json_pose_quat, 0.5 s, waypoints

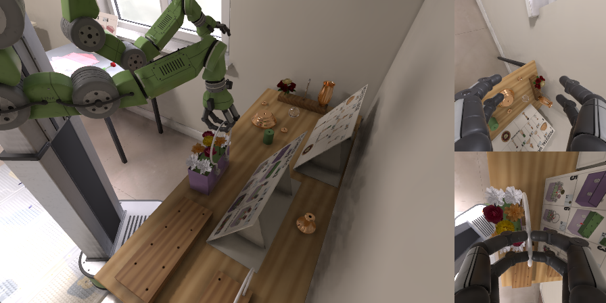R 520 -16 1017, 12 -5 -99, 87 -47 13, 1, tips 18 -10 129, 18 8 130, -18 8 130, -18 -9 130. L 514 533 1097, 53 41 -74, 58 46 67, 95, tips 18 56 147, 18 -55 147, -18 -55 147, -18 56 147. Base. Camera 507 -654 1535, 4 71 -70, 100 -3 2
{"right": {"position": [0.520, -0.016, 1.017], "rotation": [0.055, 0.855, 0.514, 0.038], "gripper": 0.001, "thumb": [0.018, -0.010, 0.129], "index": [0.018, 0.008, 0.130], "middle": [-0.018, 0.008, 0.130], "ring": [-0.018, -0.009, 0.130]}, "left": {"position": [0.514, 0.533, 1.097], "rotation": [0.157, 0.408, 0.840, 0.322], "gripper": 0.095, "thumb": [0.018, 0.056, 0.147], "index": [0.018, -0.055, 0.147], "middle": [-0.018, -0.055, 0.147], "ring": [-0.018, 0.056, 0.147]}, "base": [0.000, 0.000, 0.000]}

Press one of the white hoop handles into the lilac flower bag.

{"right": {"position": [0.521, -0.015, 1.002], "rotation": [0.056, 0.855, 0.513, 0.045], "gripper": 0.000, "thumb": [0.018, -0.003, 0.125], "index": [0.018, -0.004, 0.123], "middle": [-0.018, -0.004, 0.122], "ring": [-0.018, 0.005, 0.121]}, "left": {"rotation": [0.157, 0.408, 0.839, 0.323], "index": [0.018, -0.056, 0.147]}}
